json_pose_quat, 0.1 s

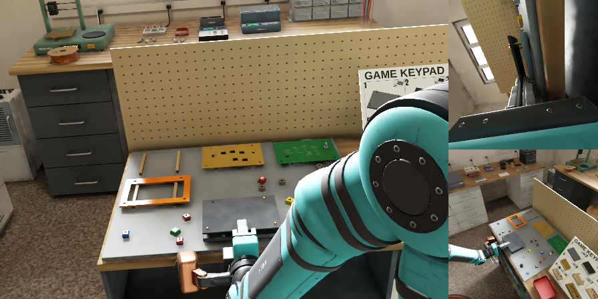R 693 -46 775, 92 -38 1, 1 0 -100, 3. Base. Camera -30 287 1412, 81 -34 -49, -42 -91 -6
{"arm": {"position": [0.693, -0.046, 0.775], "rotation": [0.394, -0.392, 0.586, -0.589], "gripper": 0.003}, "base": [0.000, 0.000, 0.000]}

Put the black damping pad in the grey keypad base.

{"arm": {"position": [0.690, -0.044, 0.777], "rotation": [0.394, -0.391, 0.587, -0.590], "gripper": 0.018}}
